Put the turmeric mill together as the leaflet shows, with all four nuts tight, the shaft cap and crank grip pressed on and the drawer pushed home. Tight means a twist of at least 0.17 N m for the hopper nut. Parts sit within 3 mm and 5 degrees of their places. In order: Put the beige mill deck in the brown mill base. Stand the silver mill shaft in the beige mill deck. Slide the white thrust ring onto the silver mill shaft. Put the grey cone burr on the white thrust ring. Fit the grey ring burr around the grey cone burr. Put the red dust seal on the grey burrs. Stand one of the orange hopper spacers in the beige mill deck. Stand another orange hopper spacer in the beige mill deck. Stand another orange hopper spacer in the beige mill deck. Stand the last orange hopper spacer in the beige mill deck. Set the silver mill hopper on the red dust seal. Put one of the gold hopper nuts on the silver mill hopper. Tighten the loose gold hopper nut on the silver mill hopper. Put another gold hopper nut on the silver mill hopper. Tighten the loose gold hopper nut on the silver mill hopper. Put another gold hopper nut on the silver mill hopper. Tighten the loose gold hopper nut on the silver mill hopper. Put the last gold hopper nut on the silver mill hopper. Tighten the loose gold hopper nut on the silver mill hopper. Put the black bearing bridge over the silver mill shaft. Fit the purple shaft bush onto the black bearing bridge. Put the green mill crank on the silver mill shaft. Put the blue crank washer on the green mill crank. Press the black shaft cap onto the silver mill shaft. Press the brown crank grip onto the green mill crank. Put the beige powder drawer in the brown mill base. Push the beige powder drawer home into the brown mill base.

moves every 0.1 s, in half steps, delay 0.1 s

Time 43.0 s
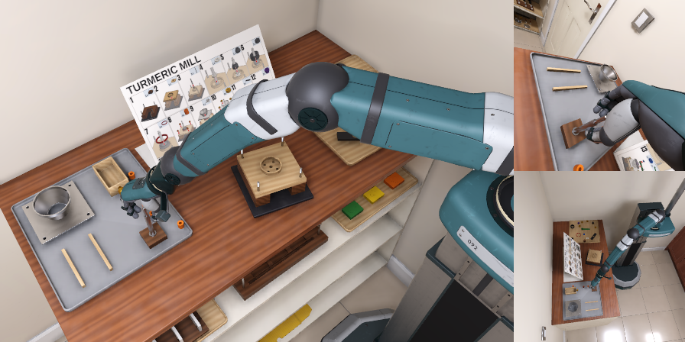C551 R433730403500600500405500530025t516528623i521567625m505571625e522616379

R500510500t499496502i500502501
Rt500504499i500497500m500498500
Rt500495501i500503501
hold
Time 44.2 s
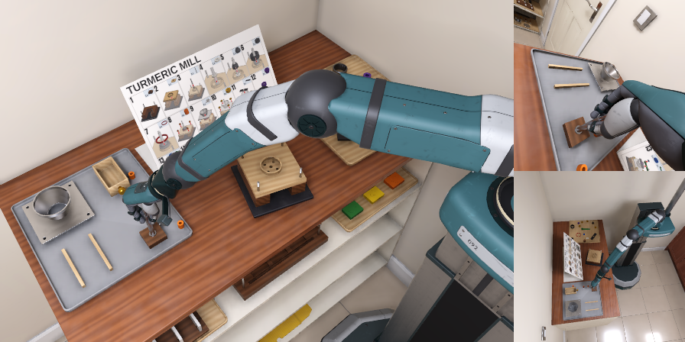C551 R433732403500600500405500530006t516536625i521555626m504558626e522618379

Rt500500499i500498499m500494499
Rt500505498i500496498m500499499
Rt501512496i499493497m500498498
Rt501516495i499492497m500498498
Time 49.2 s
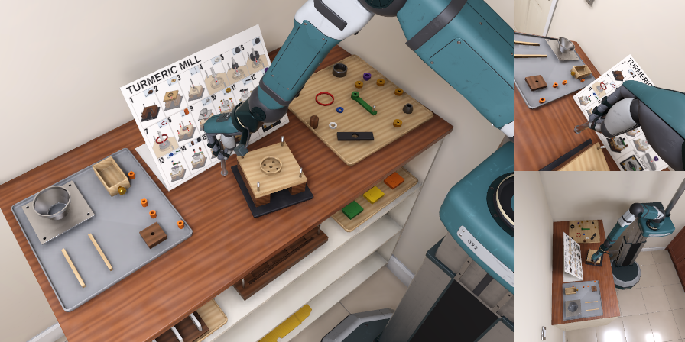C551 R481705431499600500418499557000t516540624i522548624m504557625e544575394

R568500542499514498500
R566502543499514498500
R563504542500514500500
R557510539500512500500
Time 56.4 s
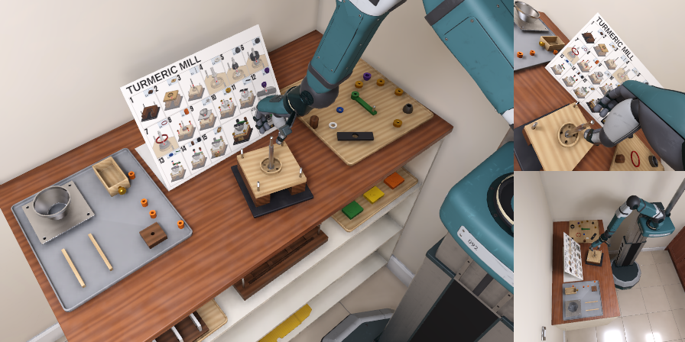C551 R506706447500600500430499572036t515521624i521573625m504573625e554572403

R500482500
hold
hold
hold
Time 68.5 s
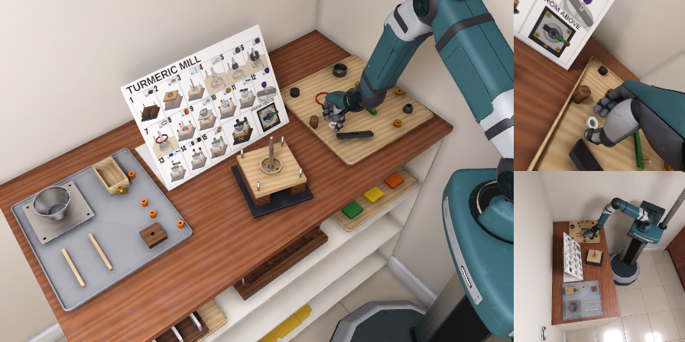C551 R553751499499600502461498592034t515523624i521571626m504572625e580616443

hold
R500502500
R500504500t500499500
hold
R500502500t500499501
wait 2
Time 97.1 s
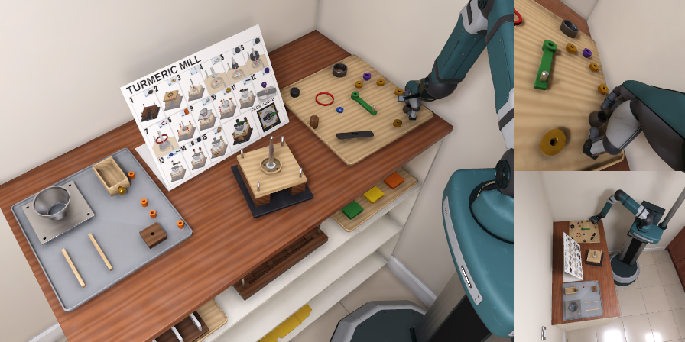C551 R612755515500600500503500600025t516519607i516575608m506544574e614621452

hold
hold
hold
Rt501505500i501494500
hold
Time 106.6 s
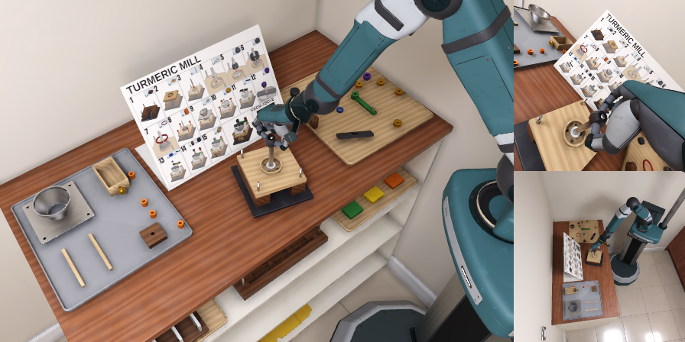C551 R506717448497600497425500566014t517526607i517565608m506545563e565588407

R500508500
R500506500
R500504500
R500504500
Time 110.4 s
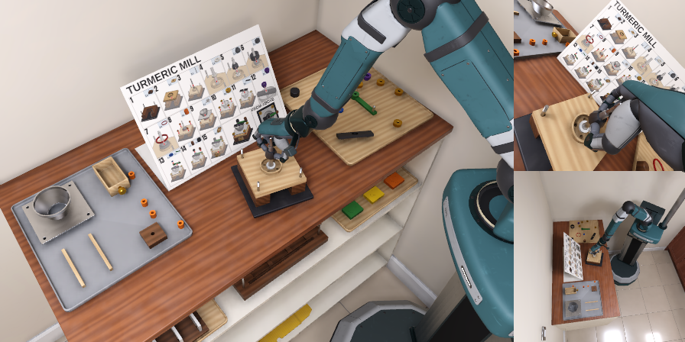C551 R506727448497600497425500566014t518526607i517565609m506545563e560595411

Rt498494499i499508499m500499503
Rt499496499m500499506
Ri500503499
Rm500500506
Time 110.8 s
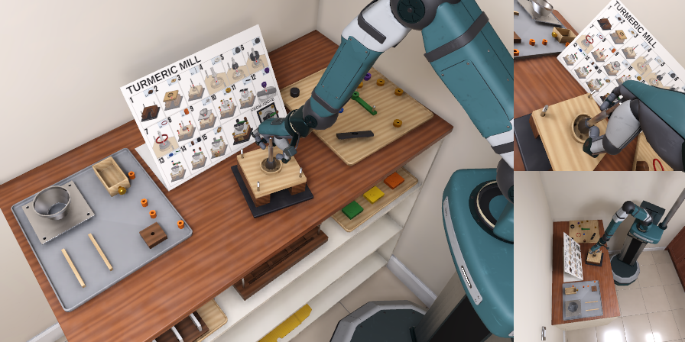C551 R506727448497600497425500566023t517520606i517573608m506544568e560595411

Rm500500506
Rm500500505
R500498500
R500494500
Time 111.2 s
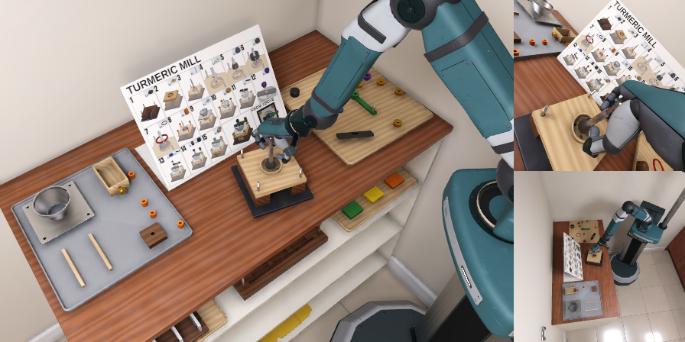C551 R506727448497600497425500566023t517520606i517573607m506544573e560595411

R500486500m500500501
R500476500
R500464500
R500450500
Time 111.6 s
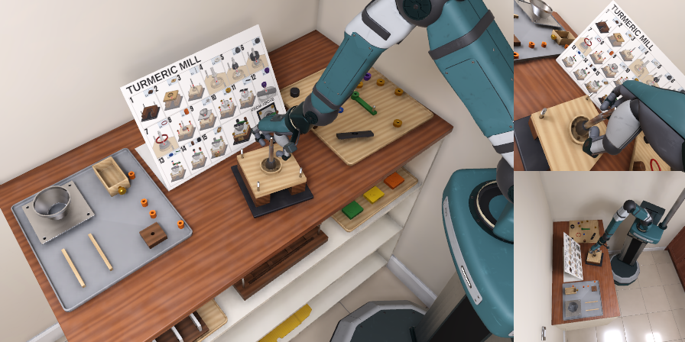C551 R506722448497600497425500566023t517520606i517573607m506543574e563591409

R500440500
R502438499
R502444499
R500456500
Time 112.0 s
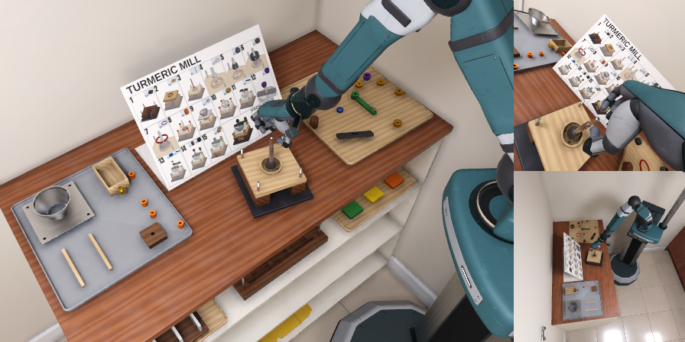C551 R506710448497600497425499566023t517520606i517573607m506543574e570583404

R498468501
R498480501
R500490500
R500496500
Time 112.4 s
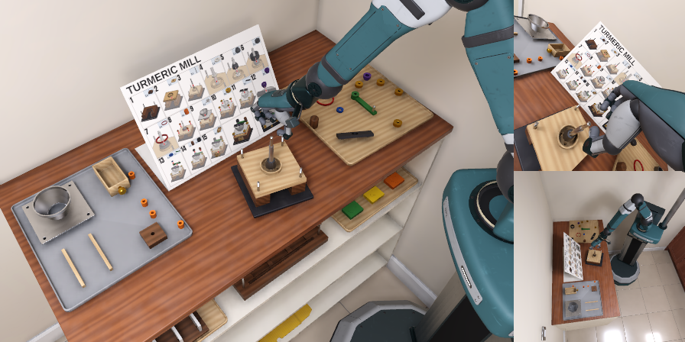C551 R506705448497600497425500566023t517520606i517573607m506543574e572581402

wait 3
Rt500500501i500502502
Rt501495509i499508511m499501512
Rt501485516i501520517m498511532
Rt499474516i503526514m498539547
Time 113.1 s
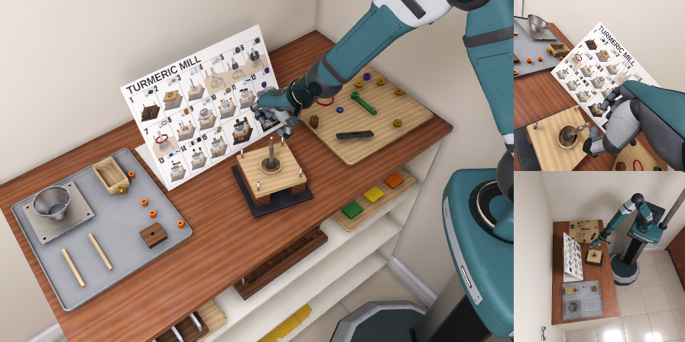C551 R506705448497600497425500566027t517518611i516578615m506543580e572581402

Rt498474509i504520507m499559539
Rt500480502i504510501m500553520
Rt499491499i502505499m500525503
Ri501503499m500511499
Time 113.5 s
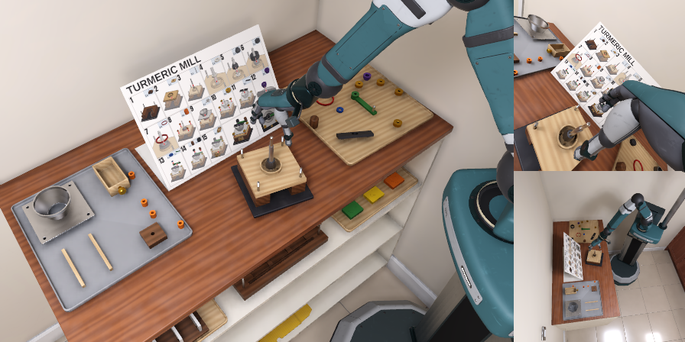C551 R506705448497600497425500566096t516489624i520602625m504600626e572581402

hold
hold
R508500507i501502499m500501500
R517500516501502497500i501500500
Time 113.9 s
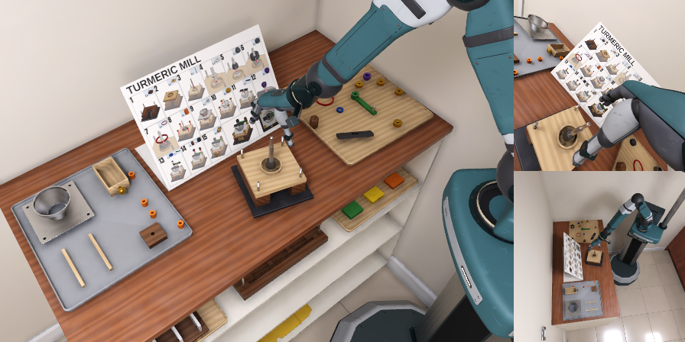C551 R506705448497600497425500566096t515488623i521604625m504606625e572581402

R528500529501506497500t500505501i500497501m500498500
R536500542502508499500t500504501i500499500m500496500
R548502557504510498500t500505501i500498500m500497500
R557506570503514496500m500496500
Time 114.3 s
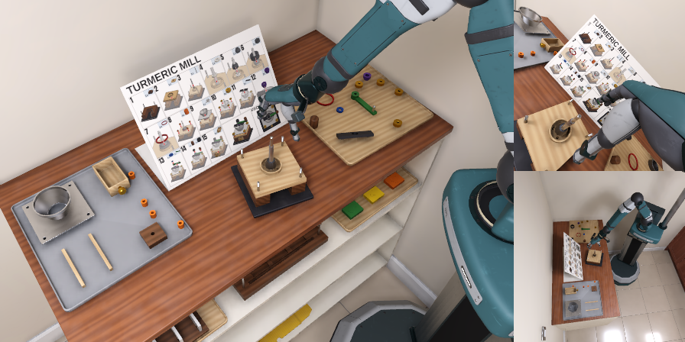C551 R513705455498600498428500569095t516492624i521600626m504603625e575581405

R558512581503516496500t500504501i500503499m500499500
R556516586501518497500t500508501i500502499m500498500
R551522591502518499500t500502500i500503498m500496500
R548524592502518499500t500501500m500495500
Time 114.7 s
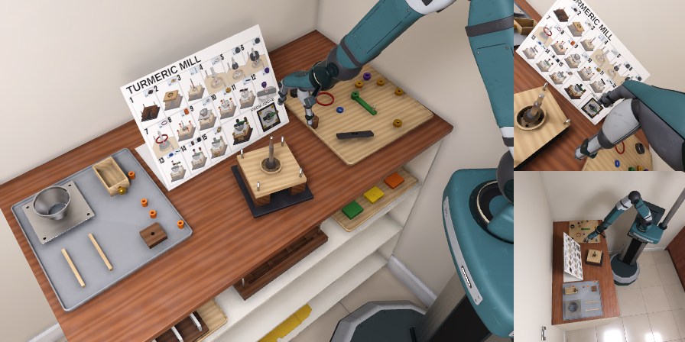C551 R524708472500600499437500578086t516498625i521596627m504601625e578584414

R548526592500518500500i500504498
R548526592500518500500t499502499m500496500
R548526592502518499500
R548524592502516499500t500503499i500504498m500496500
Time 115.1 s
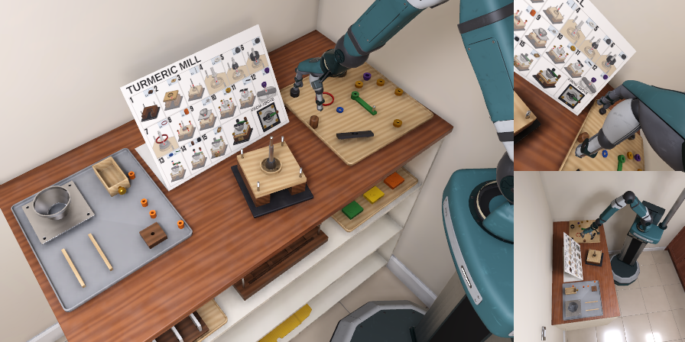C551 R533713491500600499448501585082t515498625i521595627m504596625e580591425

R546524593503516501500t500502501i500505499m500498500
R546526593503516501500t500503500i501505498m500497500
R547526591502514499500i501497498
R547526591500514500500t500503500m500497500
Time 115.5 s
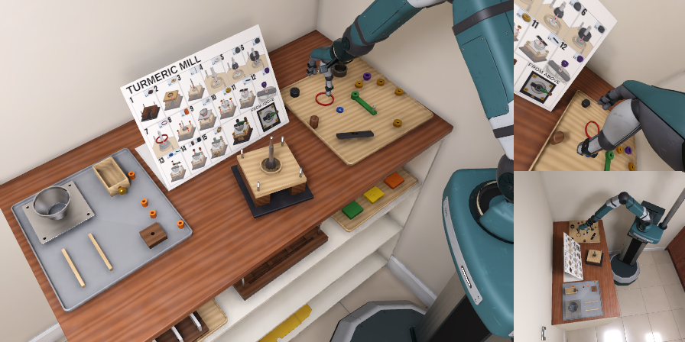C551 R542719511500600500458500591078t515502625i521597627m504592625e583601435

R545524591500514500500t500502500
R544524590503512501500t500503500i500506499
R544524590503512501500t500508500i500503501m500497500
R546526589502512499500t500503500i500495500m500496500
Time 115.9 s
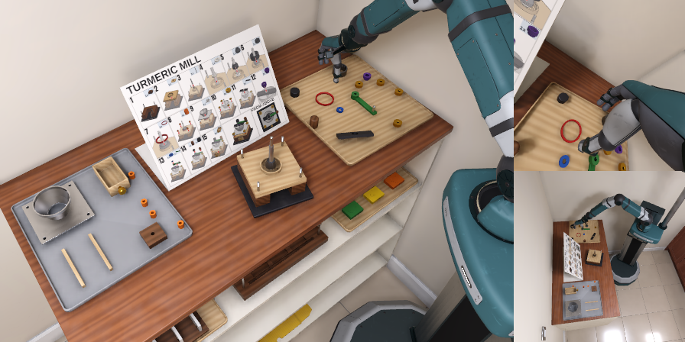C551 R552724530500600499467501594073t515505624i521595626m504590625e587613444

R543528588502510499500i500490500
R538532582502508499500t500502500i500499500m500499500
R530538570503508501500t500499500i500499500m500499500
R521540556503506501500t500501500
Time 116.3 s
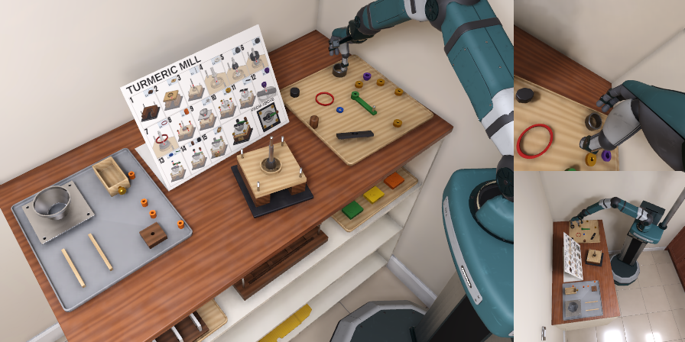C551 R560731548500600499474501597065t515509624i521590626m504587625e590630452

R513538545t500505500i500494500m500497500
R507532532502502499500t500499500i500499499m500499500
R503524521t500499500i500498500
R504514512i500499500
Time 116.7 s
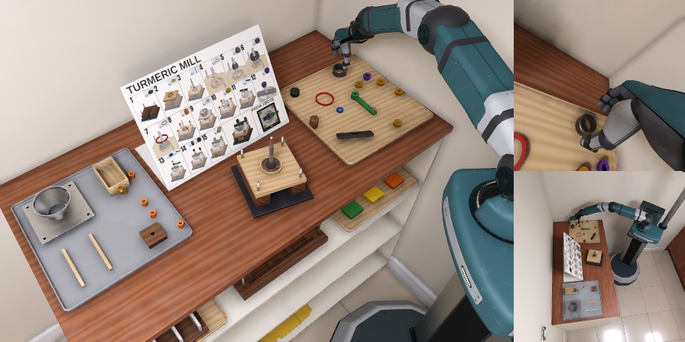C551 R563738556500600499476501597061t515510625i521587626m504585625e591644454

R503506505
hold
hold
R500504504
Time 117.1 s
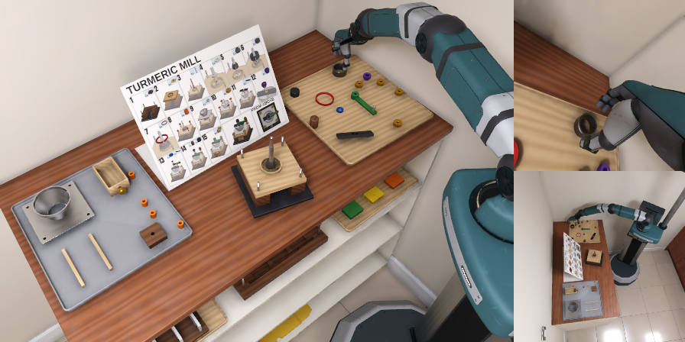C551 R563740557500600500477500597062t515508625i521586626m504585625e591646454

R502510508
R503518510
R502522508500502500500
R501524506
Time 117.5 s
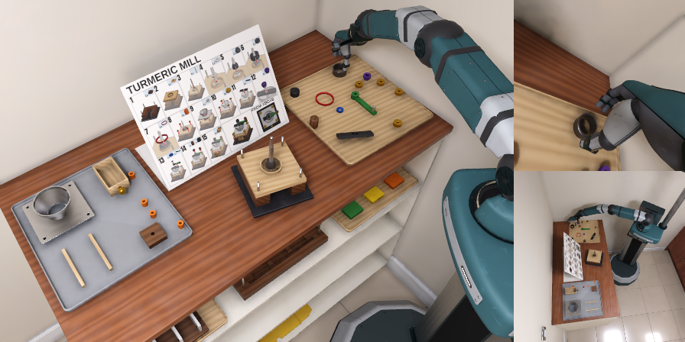C551 R563742559500600500477500597062t515508625i521586626m504585625e592652455

R499524503
R500524500
R499520498
R500514500
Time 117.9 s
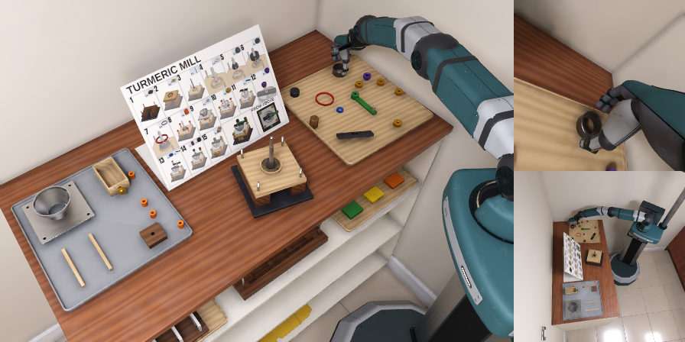C551 R563747559500600500477500597062t515508625i521586626m504585625e592658454

R500510500
R500506500
R500504500
R500504500500500500500
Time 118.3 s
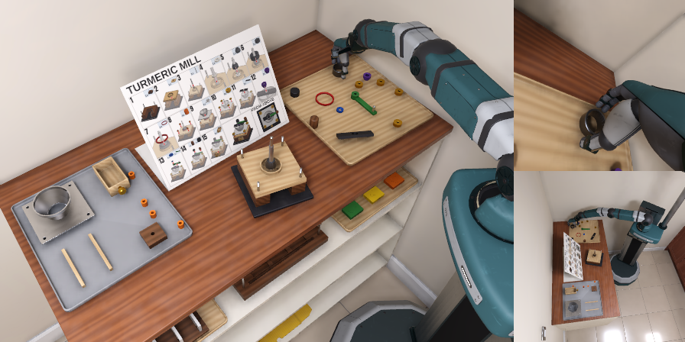C551 R563749560500600500477500597062t515508625i521586626m504585625e592660454

Ri500500499
hold
R499502498
hold
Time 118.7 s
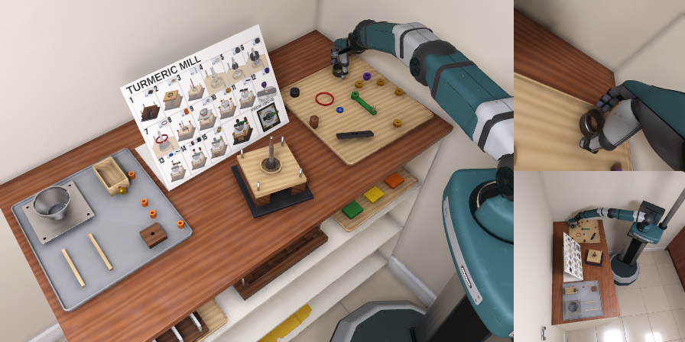C551 R563749560500600500477500597062t515508625i521585625m504585625e592660454

Rm500502500
Rt500504500i500494501m500496501
Rm500495500
Rt500504500i500499500
Rt500504500m500495500
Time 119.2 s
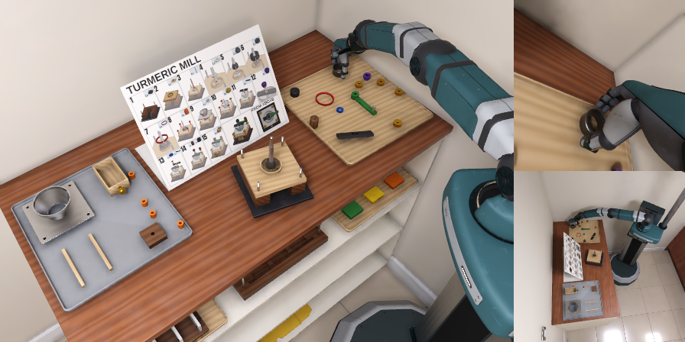C551 R563749560500600500477500597056t515511625i521584626m504581625e592660454

Rt500504500i500501500m500495500
Rt500504500m500495500
Rt500504500m500495500
Rt500504500m500495500
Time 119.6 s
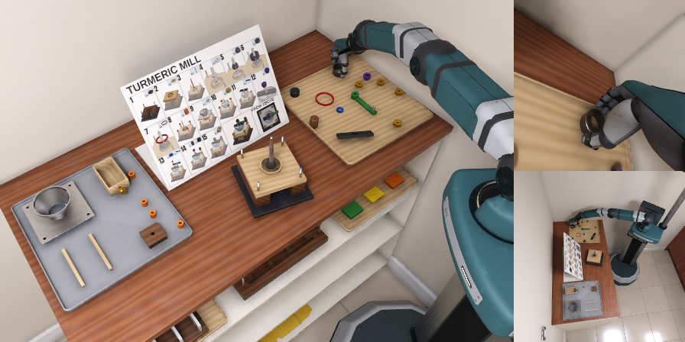C551 R563749559500600500477500597050t515515625i521585626m504576625e592660454

Rt500499500m500498500
Rt500505499i500496500
Rt501511499i500492500m500497499
Rt501516497i500490499m500495498
Ri500490499
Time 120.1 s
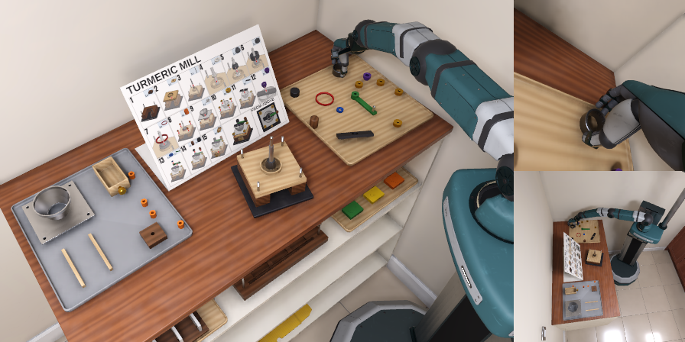C551 R563749560500600500477500597046t516519624i521584626m504575626e592660454

Rt500513498i499488499m500490498
Rt499511498m501488497
hold
Ri500492499m501488497
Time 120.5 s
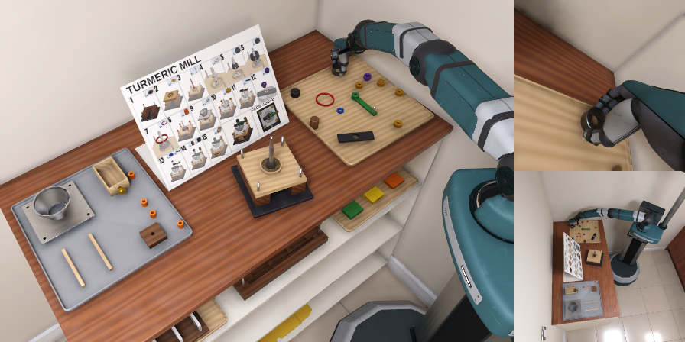C551 R563749560500600500477500597042t516521624i521580625m504576626e592660454

Ri500493499
hold
hold
R501498497
R501494497
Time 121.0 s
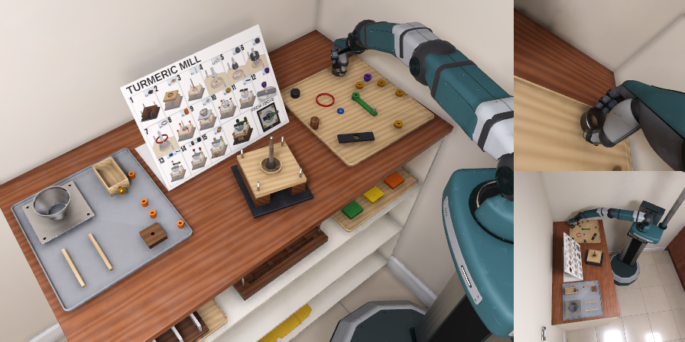C551 R563749560500600500477500597041t516521624i521579625m504576626e592660454

R501488497
R502480499t500514497i500492499m500491498
R500474500
R501476497
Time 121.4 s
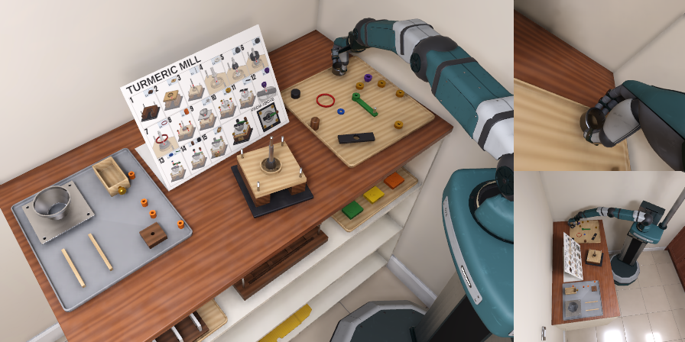C551 R563747559500600500477500597038t516522624i521577625m504573625e592656454

R501474497
R500474496
R500476496
R500480496
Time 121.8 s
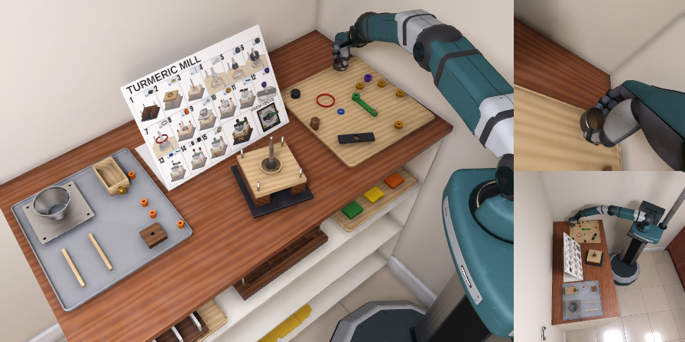C551 R563742559500600500477500597038t516522624i521577625m504573626e592649455

R501488497
hold
hold
hold
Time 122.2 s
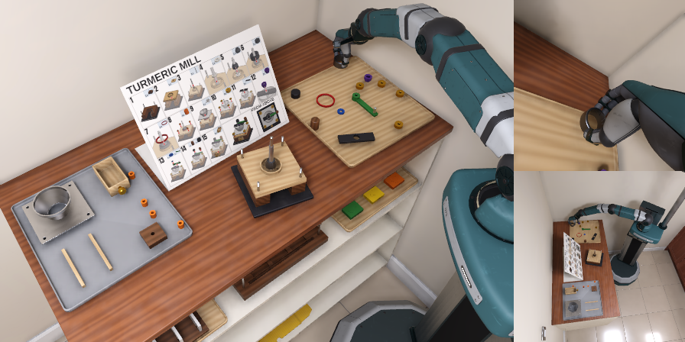C551 R563740558500600500477500597038t516522624i521577625m504573626e592647455

R499494494
R497486490
R495476485500498500500
R492470479
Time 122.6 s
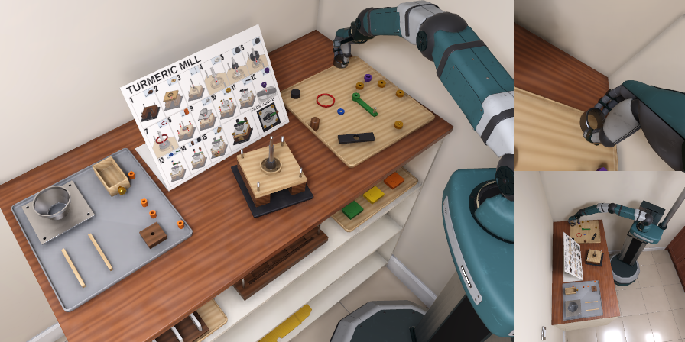C551 R563738556500600500477500597038t516522624i521577625m504573626e591642454

R490460471500498500500
R489452463500496500500
R484442454500496500500
R481434449500496500500
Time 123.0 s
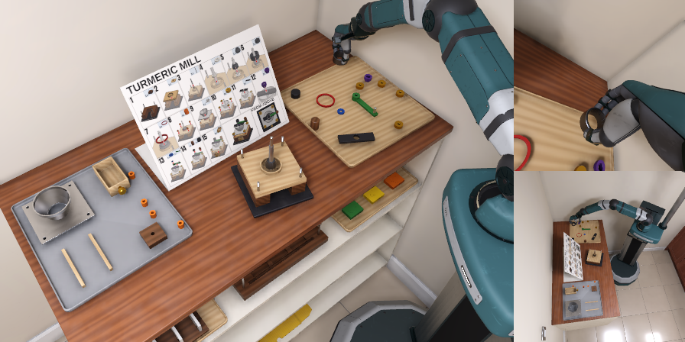C551 R560728549500600500475500597038t516522624i521577625m504573626e590627451

R480428445500494500500
R480430441497494499500
R472444434497492499500
R464462427497490499500
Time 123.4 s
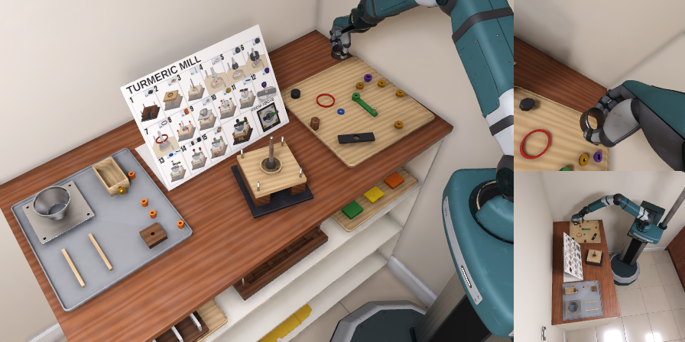C551 R556714536500600501470499595038t516522624i521577625m504573626e589609443

R458476420497490499500
R456482419498488501500
R457484417500488500500
R457486417500488500500
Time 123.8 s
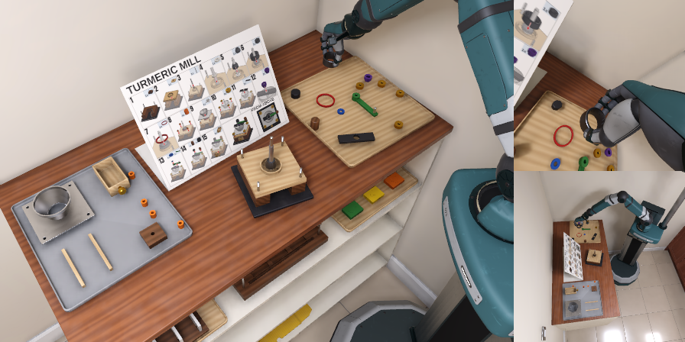C551 R547710520500600501462499593038t516522624i521577625m504573626e586598434

R455486418498486501500
R453488418497486499500
R451488419497486499500
R451488419498486501500
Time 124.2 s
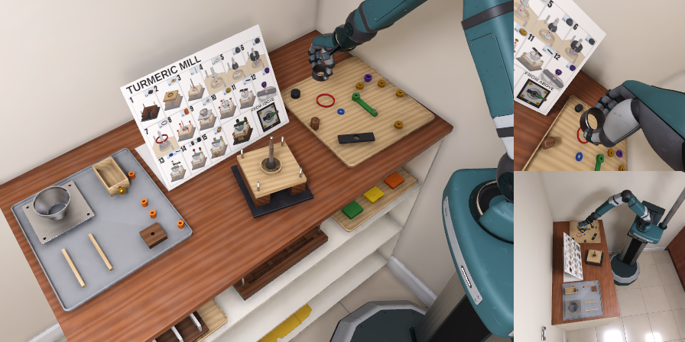C551 R538707502500600500453500588038t516522624i521577625m504573626e583590425

R452486417500484500500
R453486418500484500500
R453488418498484501500
R452488417498484501500
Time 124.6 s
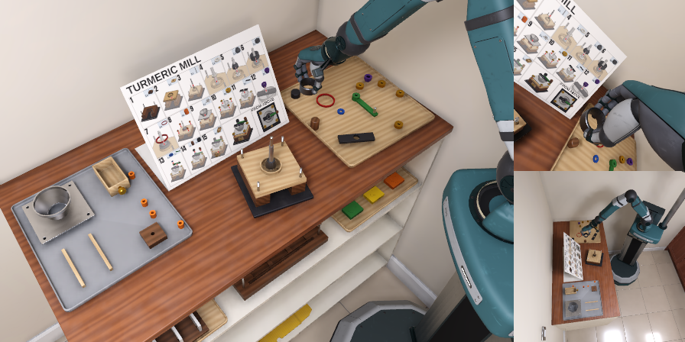C551 R529705485500600501443499582038t516522624i522577625m504573626e580585417

R452488417500482500500
R454488416499482498500
R454488416497482499500
R452488417498482501500
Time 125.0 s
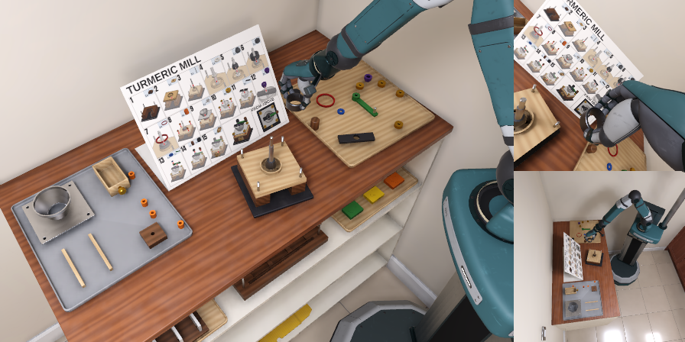C551 R519702468500600500433500574038t516522624i522577625m504573626e578581408

R450490418500480500500
R450496418500480500500
R455512426500482500500
R460528442498486501500
